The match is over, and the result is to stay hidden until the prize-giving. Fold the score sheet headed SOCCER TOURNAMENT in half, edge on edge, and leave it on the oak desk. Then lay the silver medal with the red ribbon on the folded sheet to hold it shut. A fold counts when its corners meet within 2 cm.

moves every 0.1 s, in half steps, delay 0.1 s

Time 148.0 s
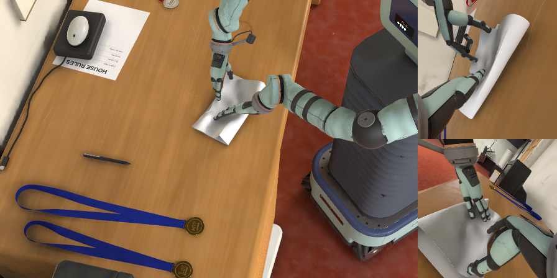C560 R491866509515598491455499411047t512499604i513580606m505536562e534803592 L506872476495594466591490460025t547413563i522379581m504371586e578802432

R502512504
R500506503 Li501501501
R502500501i500500499
R503498500
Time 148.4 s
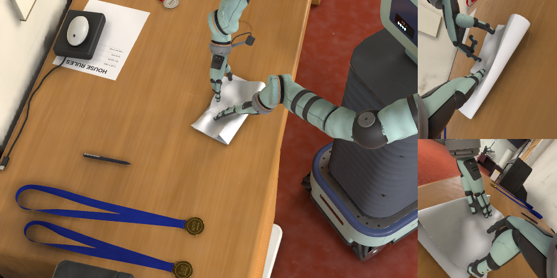C560 R491869510515598491455499411047t512499604i513580606m505536562e534805591 L506872476495594466591490460025t547413563i522379581m504371586e578802432

Ri499499499
hold
Ri499498500
Ri499498501
Li500502502
hold
Rt501499500
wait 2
Rt500506500i500494500
Rt500512500i500489500
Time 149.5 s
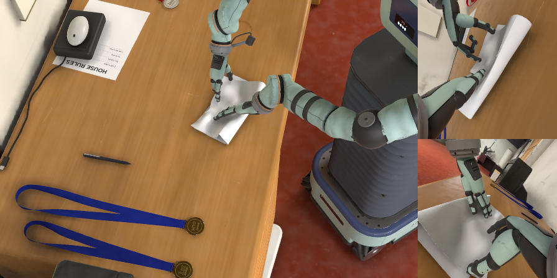C560 R491869510515598491455499411046t513500604i513579605m505536562e534805591 L506872476495594466591490460025t547413563i523379581m504371586e578802433

Rt500512500i500488500
Rt500511500i500488500
Rt500510500i500488500 Li500502502
Rt500509500i500488500
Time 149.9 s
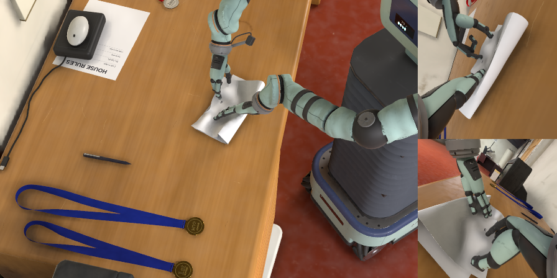C560 R491869510515598491455499411028t513512605i513569605m505536562e534805591 L506872476495594466591490460025t547413563i523380581m504371586e578802433

R503494500t500509500i500501500 L504498498500500500500
R503486500t500509500
R499474502t500510500
R493458505t500501500i500497500
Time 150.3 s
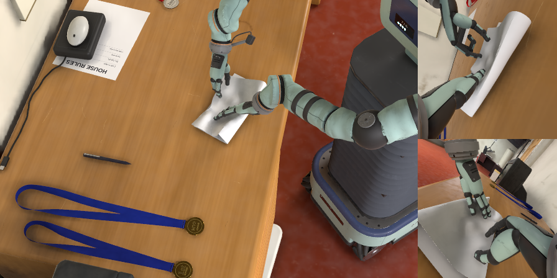C560 R491867510515598492455499411018t513522605i513569606m505536562e534804592 L506872476495594466591491460025t547413563i522380581m504371586e578802432

R486460498496500492500t500501499i500491499m500500499 Li500501502
R473476485490502481500t500503500i500496500m500501500
R465490476485504474500t500503500i500494500 L501498498
R463498472485504472500i500491500m500500501
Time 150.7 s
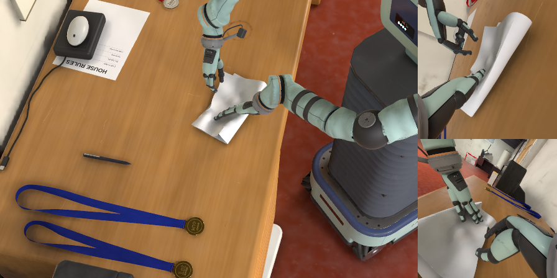C560 R486861507527595485453499412011t513526605i513563605m505537562e531803588 L506872476495594466591491460025t547413563i522380582m504371586e578802432

R465500470483504470500t500503500i500488500
R465502470483504470500t500501500i500496500
R468506470483504470500t500507499i501496499m500500499
R475514468485504472500t500502500i501496500m500500499
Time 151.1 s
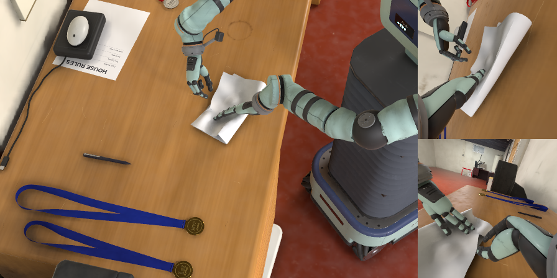C560 R478862500548583472451499413004t513529604i513554605m505537562e526810573 L506872476495594466591491460025t547413563i522380582m504371586e578802432

R486520467487502476500t500502499i500496499
R499526470488502480500t499499500i499500500m500500501
R511522475493500486500t500501500i500499500 Li501501501
R520512480t500504499i500496499m500500499
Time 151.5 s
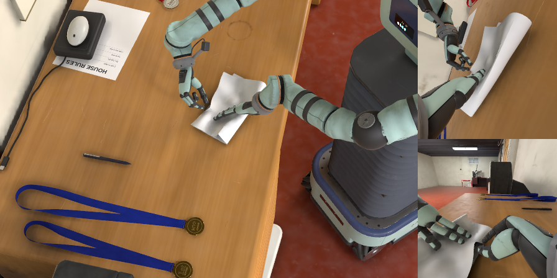C560 R477867494560572465450499413001t513530604i513551605m505537562e524813561 L506872476495594466591491460025t547413563i522379582m504371586e578802432

R519508487500500500500t500499500i500499500m499500500
R514508493t500502499i500498499m500500499
R510508498t501506498i501495498m500500498 L503496500
Rt501509497i501493498m500500497 L503492500
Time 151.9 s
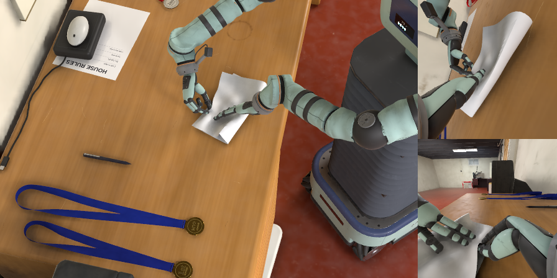C560 R479869492561571464450499413000t513532603i514547604m505537562e524815558 L506872476495594466591491460025t547413563i522380582m504371586e578802432

R506502500 L506490500
Rm500500497 L511494499i500500499
L515496497
Rm500500497 L517496496i500499499
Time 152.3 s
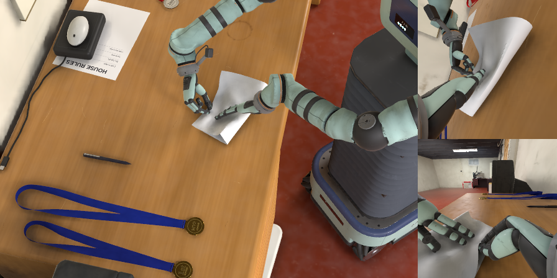C560 R479870492561571464450499413000t513534603i514545604m505537558e525816558 L507872476495594466591490460024t547413563i523381582m504371586e578802431

L517496499
Rm500500498 L517498499
Rm500500498 L513500497
Rm500500498 L507502498
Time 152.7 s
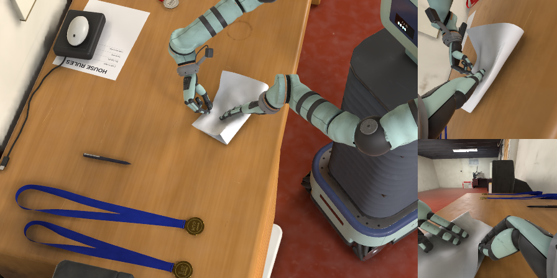C560 R479870492561571464450499413000t513534603i514545604m505537556e525816558 L511872476495594466591490460025t547413563i523379581m504371586e579802428

Rm500500498 L503502500
Rm500501498 L503500500
hold
hold
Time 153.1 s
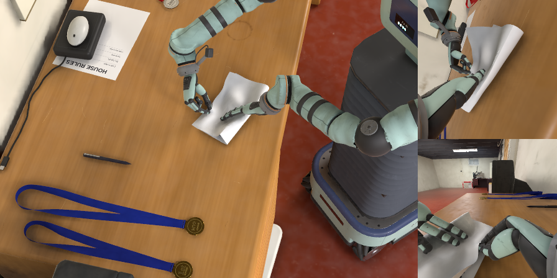C560 R479870492561571464450499413000t513534603i514545604m505538553e525816558 L511872476495594466591490460025t547413563i523379581m504371586e579803428

hold
Li500501500
hold
R504496501t500499500i500503501m500500502
R503492503t500485502i499516502m500499503 L503498500
R497490503t500476502i499524502m500499508 Li500501502
R493492505t500478501i499524501m500499504 Li500501502
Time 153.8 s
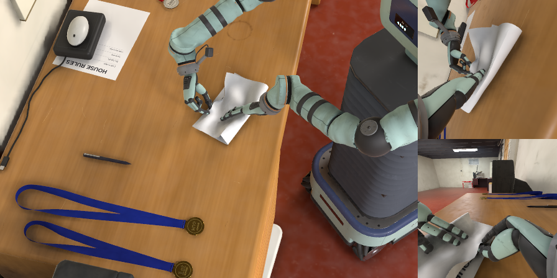C560 R479869492561571464450499413013t513521605i513558605m505537557e524815559 L511872476495594466591490460025t547413563i522379580m504371586e580803428

R488492508i499518499m500500505 Li500501502
R481486516i500506499m500500503
R482470534503500505500i500499500m500500503
R486454554507500511500
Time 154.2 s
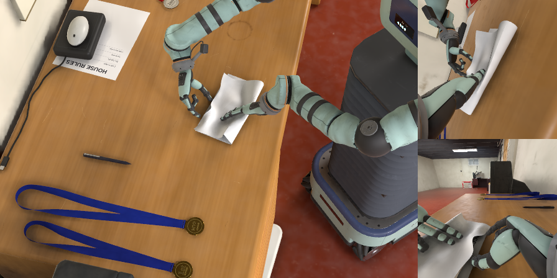C560 R475867495561571464450499413034t513509605i513573605m505537561e523814557 L511872476495594466591490460025t547413563i522379581m504371586e580803428

R499448557505500509500
R511452546505500507500
R512470523
R506488505 Li501501501
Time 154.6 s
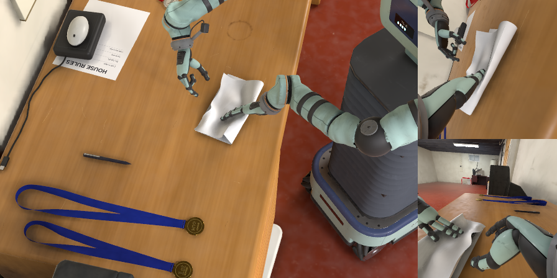C560 R475858506555577468450500413033t513508605i513571605m505537562e525809571 L511872476495594466591490460025t547413563i522380582m504371586e580803428

hold
hold
Li501501501
R504496495500500503500t500502500i500497500
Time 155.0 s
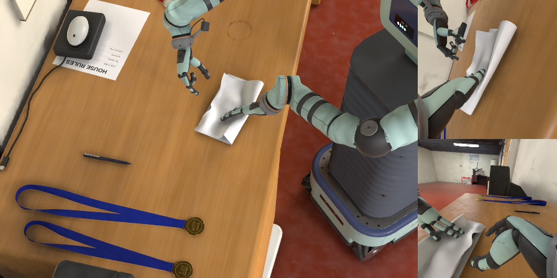C560 R475857506556576468450500413033t513508605i513571605m505537562e525809572 L511872476495594466591491460025t547413563i522380581m504371586e580803428

R508496475505498509500t500504500i500495500e494494498
R511496452509496518500t500504500
R513496438510496522500t500502500
R513496435510494522500t500506499i500494499m500500498
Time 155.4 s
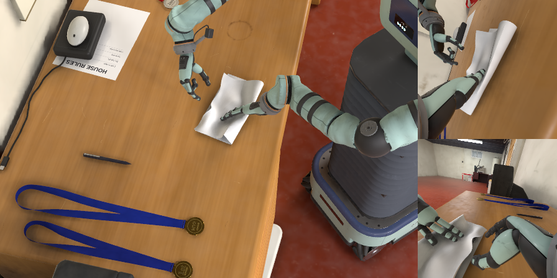C560 R476857499549583472452499412028t513511605i513566605m505537562e524808572 L511872476495594466591491460025t547413563i522380581m504371586e579803427

R513498435510494522500t500500499i500499500m500499500 Li501501501
R516504440510496522500t500501500i500501500m500500501
R513516459509498518500t500499500m500500501
R511526478505498509500
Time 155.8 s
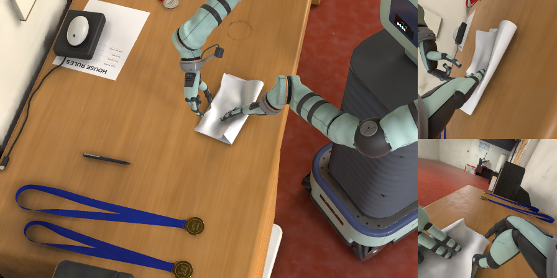C560 R478860485535592482455500411025t513513604i513565605m505536562e522808567 L511872476495594466591490460025t547413563i522380581m504371586e579803428

R508526491502500504500
R504524498
R500520500
R499518502
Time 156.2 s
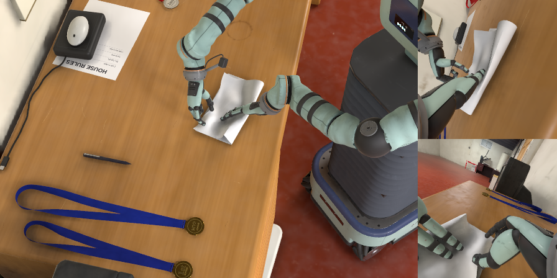C560 R479866484534593483455499410025t513513604i513565605m505536562e523810565 L511872476495594466591490460025t547413563i522380581m504371586e579803428

R500514503
R500512503
R502508501
hold
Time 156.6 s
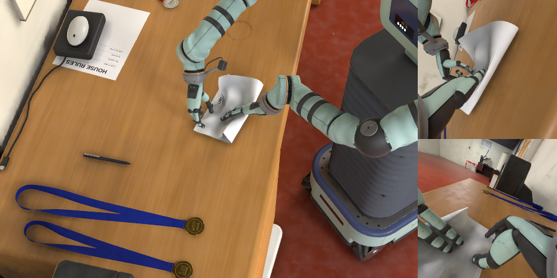C560 R478869485534593483455499410026t513513604i513565605m505536562e523812563 L511872476495594466591491460025t547413563i522379581m504371586e579803428

Li502501502
hold
Rt498501500i499500500
Rt498501501
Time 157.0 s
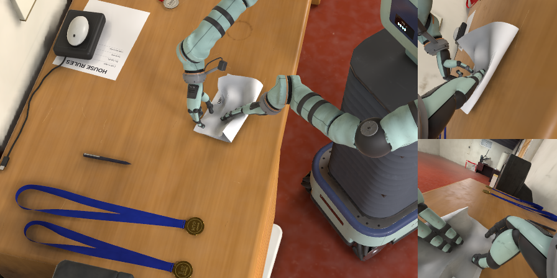C560 R478869485534593483455500410026t513513604i513565605m505536562e523812563 L511872476495594466591491460025t547413563i522379582m504371586e579803428

Li502501501
hold
Li502500500
Li502500500
R503500500t498499500i500503501 Li502500499
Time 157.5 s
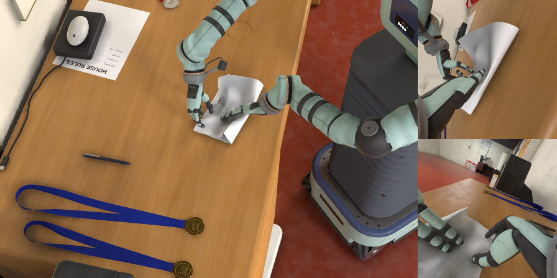C560 R478869485534593483455500410025t513513605i512565605m505536562e523812563 L511872476495594467591491460025t547413563i522380582m504371586e579803428

R503494500t498492499i500509500 Li502500499
R503486500t498484499i501516500 Li502500498
R499472502t499477498i501522498 Li502500499
R492462506t501485499i501513499 Li502500499
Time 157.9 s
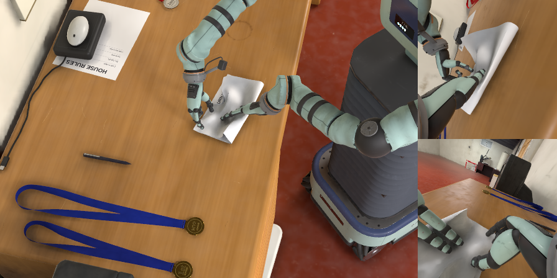C560 R478868485534593483455500411037t512506605i512574606m505536562e523812563 L511872476495594467591491460024t547413563i522380582m504371586e579803427

R478462523495502488500t501494500i500504500 Li502500498
R464464546488504474500i500498501 Li502500498
R470472564485502472500t501502501 Li502500497
R485482577485500474500 Li502500496
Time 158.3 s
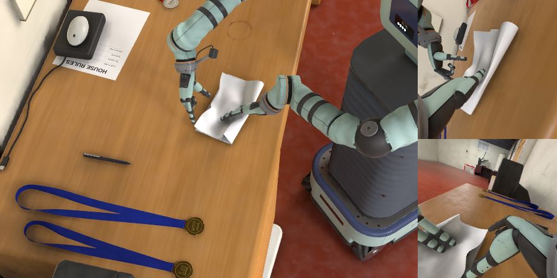C560 R472860492544587477454500411057t512492604i513586605m505536562e521808564 L511872476495594467591491460025t547413563i523380582m504371586e579803427

R504492576487500476500 L503498500i502498494
R517496564490500478500
R518498538494500485500 Li499497497
Li498501504m500500499
